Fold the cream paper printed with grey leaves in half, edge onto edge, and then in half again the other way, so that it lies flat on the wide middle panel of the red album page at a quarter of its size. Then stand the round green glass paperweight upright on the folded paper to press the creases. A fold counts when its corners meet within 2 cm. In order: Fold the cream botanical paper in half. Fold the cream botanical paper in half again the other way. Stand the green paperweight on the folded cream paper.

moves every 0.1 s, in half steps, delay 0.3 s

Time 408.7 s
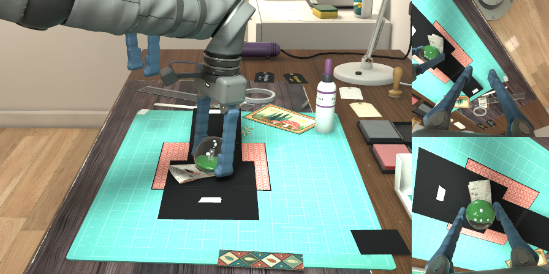C522 R501612491491600502450494587066e448526434 L469580528500600500438500578040e408496583

hold
hold
hold
hold
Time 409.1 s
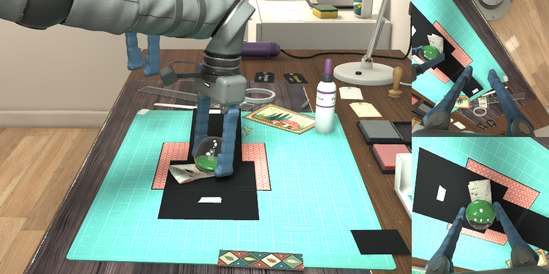C522 R501612490491600501450494587066e447526435 L469580528500600500438500578040e408496583

hold
R504490502501500492500
R504480500502500486500
R504464500503500476500
R501452498506500474500
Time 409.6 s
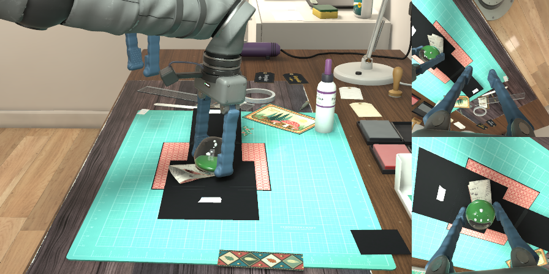C522 R501612491491600502450494587066e448526434 L469580528500600500438500578040e408496583

R498438499506500481500
R495430496505500489500
R487438490502500496500e523458460
R476456479
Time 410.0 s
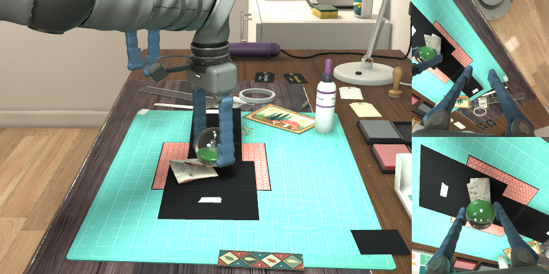C522 R502607490505600503450500587066e455524420 L469580528500600500438500578040e408496583

R472476473
R475488477
R484494485
hold
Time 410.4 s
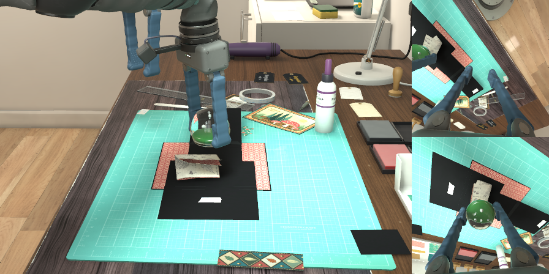C522 R499598488508600505450500587066e460518411 L469580528500600500438500578040e408496583

hold
hold
hold
R496500500500506500500
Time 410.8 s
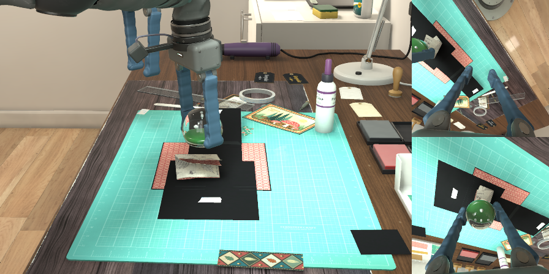C522 R497597486508600504450500587066e461517407 L469580528500600500438500578040e408496583

R490502498500514500500
R484504496500522500500
R481504494500528500500
R479504494500532500500
R477506493500534500500
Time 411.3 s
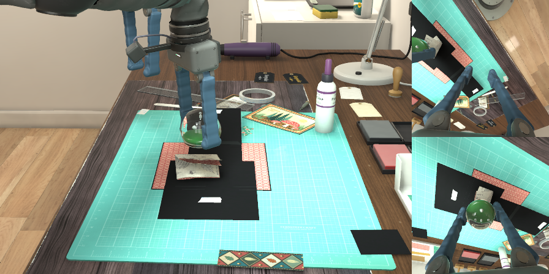C522 R495597486508600504454500589066e461517407 L469580528500600500438500578040e408496583

R477506493500536500500
R477508493500534500500
R482514497499524502500
R487520499
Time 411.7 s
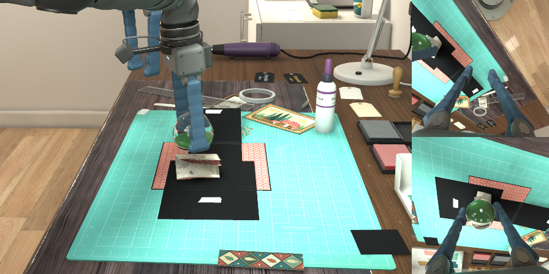C522 R492599485509600502471500596066e462516405 L469580528500600500438500578040e408496583

R493526506
R494528509
R495528513501500498500
R496528516
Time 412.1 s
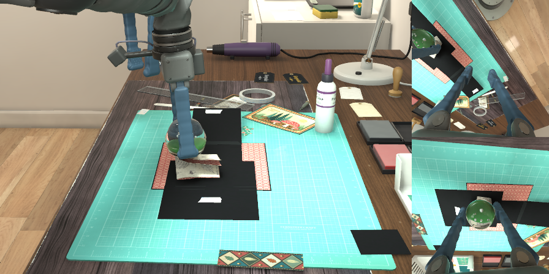C522 R489602484508600501484500599066e462516405 L469580528500600500438500578040e408496583

R497528514
R497526514
R497524512
R498520510
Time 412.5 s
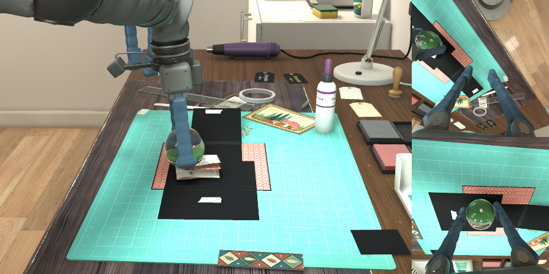C522 R489607486509600501484500599066e461520408 L469580528500600500438500578040e408496583

R500516506
R500510504
R499506502
hold
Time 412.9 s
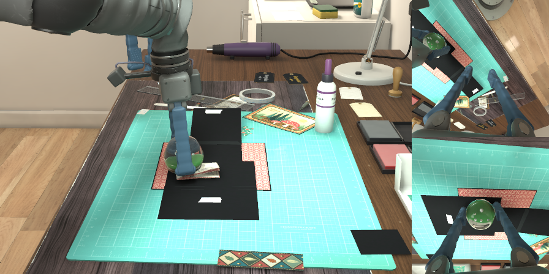C522 R488611488509600501484500599066e459523411 L469580528500600500438500578040e408496583

hold
R500510500
R500516500
R500520500
R498524499
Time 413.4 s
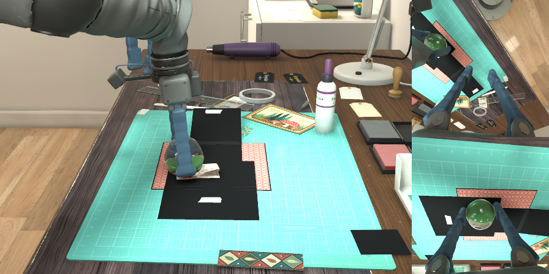C522 R488612489509600501484500599066e459523411 L469580528500600500438500578040e408496583

hold
hold
R500520496
hold
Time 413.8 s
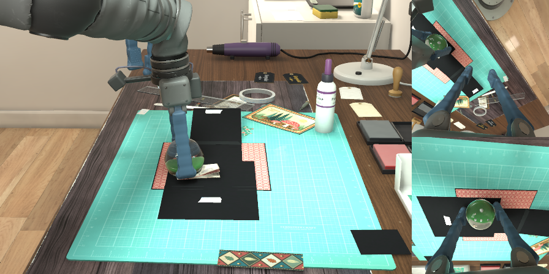C522 R488613489509600502484499599066e459524411 L468580528500600500438500578040e408496583

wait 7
R502510496
R502500494
R504492495
R507490494
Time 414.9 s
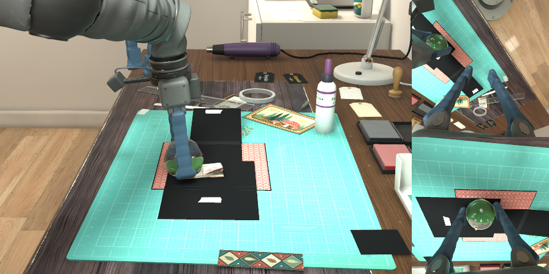C522 R488613489510599503484499599066e459524411 L468580528500600500438500578040e408496583

R510490496
R516492498
R518494499
R520498499
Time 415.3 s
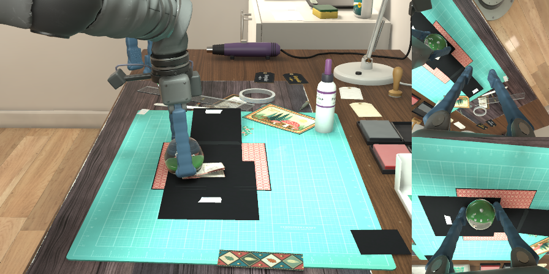C522 R488611489509600502484500599066e459523411 L469580528500600500438500578040e408496583

R513504499
R508506501
R504508502
R502508501
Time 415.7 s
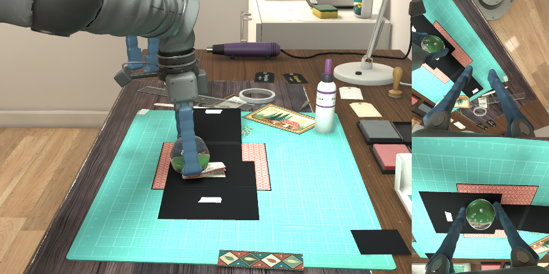C522 R491611488509600501484500599066e459523412 L469580528500600500438500578040e408496583

R500508500
hold
hold
R501500498
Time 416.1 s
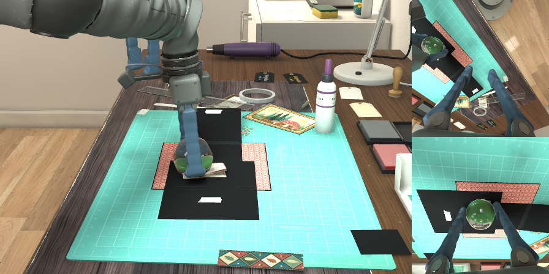C522 R492612489509600501484500599066e458524412 L469580528500600500438500578040e408496583

R503494499
R506492500
R510492502
R512494503
R514498502
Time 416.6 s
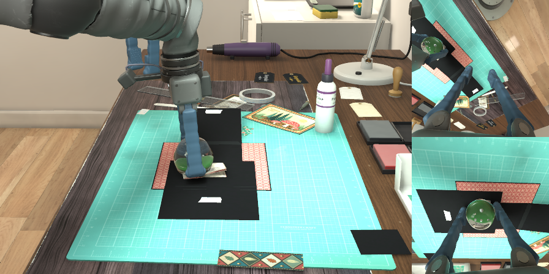C522 R492611488509600502484500599066e458524412 L469580528500600500438500578040e408496583

R510502502
R506506500
hold
R502504501
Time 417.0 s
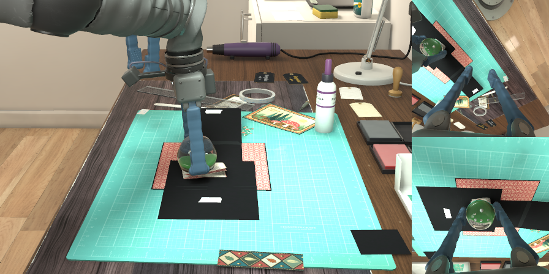C522 R494611489509600501484500599066e458524413 L469580528500600500438500578040e408496583

hold
hold
hold
R500498500
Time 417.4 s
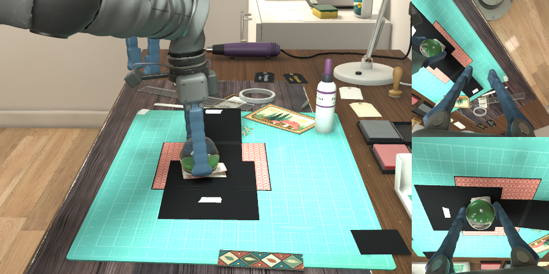C522 R495611489509600501484500599066e458524414 L469580528500600500438500578040e408496583

R500494500
R498492499
R494492498
R492492499
R490496498
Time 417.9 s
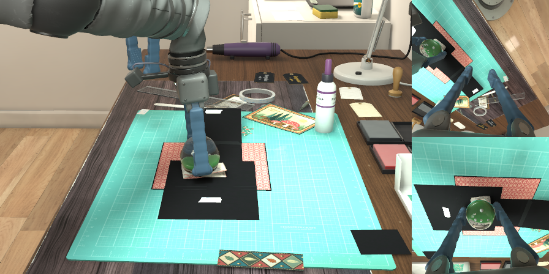C522 R495611489509600501484500599066e458524414 L469580528500600500438500578040e408496583

R492500499
R492506499
R496506498
R498506499
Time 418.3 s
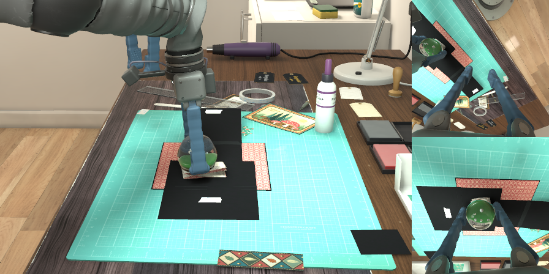C522 R494610489509600501484500599066e458524413 L469580528500600500438500578040e408496583

hold
hold
hold
R500504500500500500524
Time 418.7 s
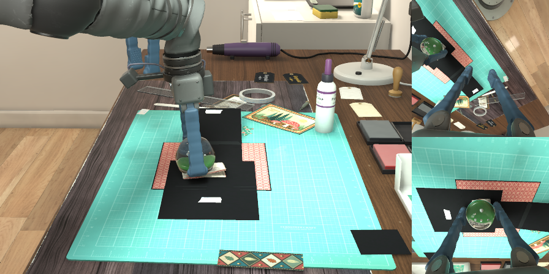C522 R493611488509600501484500599066e458524413 L469580528500600500438500578040e408496583

hold
hold
hold
hold
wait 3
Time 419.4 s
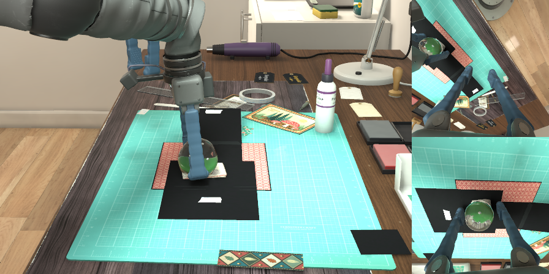C522 R493612488509600501484500599090e458525413 L469580528500600500438500578040e408496583

R499478497500500500510e507480494
R495456496e513464488
R494424493
R492404493
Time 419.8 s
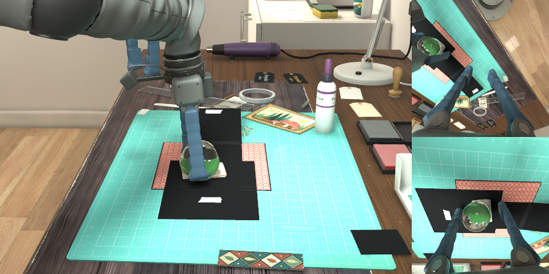C522 R493612488509600501484500599090e458524413 L469580528500600500438500578040e408496583

R492390493
R491388494
R491396496
R493410495
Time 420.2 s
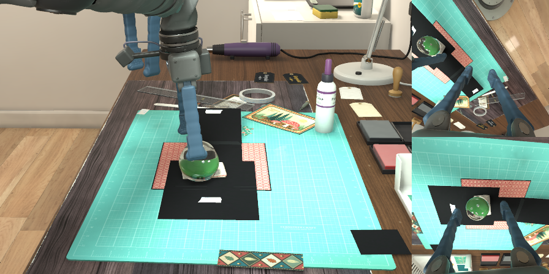C522 R492602488509600502484500599100e461517409 L469580528500600500438500578040e408496583

R493428497
R494446498
R498468499
hold
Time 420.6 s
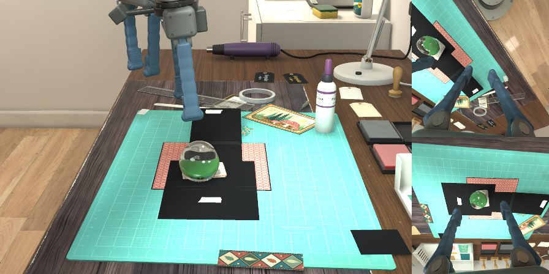C522 R491582487509600502484500599100e463506406 L469580528500600500438500578040e408496583

hold
hold
hold
hold
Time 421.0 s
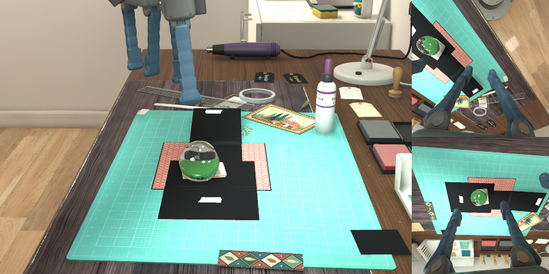C522 R490577487509600501484500599100e463502405 L469580528500600500438500578040e408496583

hold
hold
hold
hold
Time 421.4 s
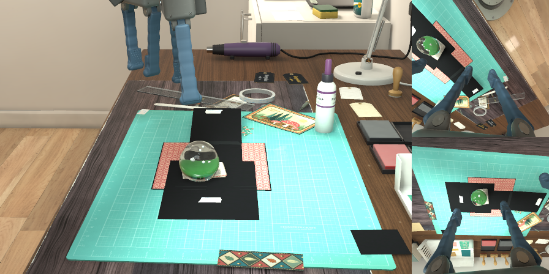C522 R490577487509600501484500599100e463502406 L469580528500600500438500578040e408496583

hold
hold
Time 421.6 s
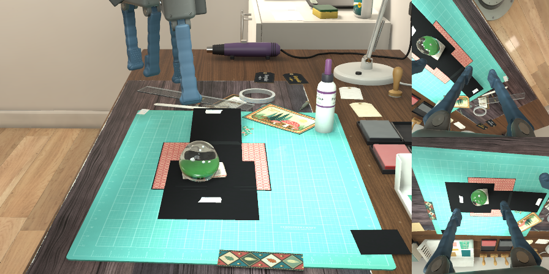C522 R490577487509600501484500599100e463502406 L469580528500600500438500578040e408496583

hold
hold
hold
hold
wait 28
done
